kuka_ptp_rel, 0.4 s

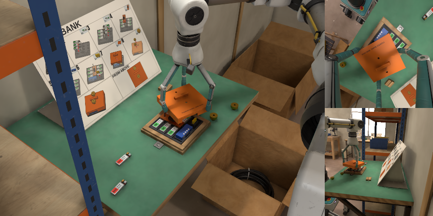R joints 112 65 -101 114 -82 91 -135, 447 -257 933, 0 0 -100, 100 6 0, 131, tips 0 -72 200, 59 35 200, -65 37 200. Torso joints 281. Camera 94 429 1582, 40 -63 -66, -85 -53 -1

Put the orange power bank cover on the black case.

PTP_REL {A1 -1.37, A2 -3.47, A3 1.42, A4 0.15, A5 0.05, A6 -0.54, A7 -11.14}
GRIP(116.2)
SET_index({index_x 1.1, index_y 0.0, index_z 0.0})
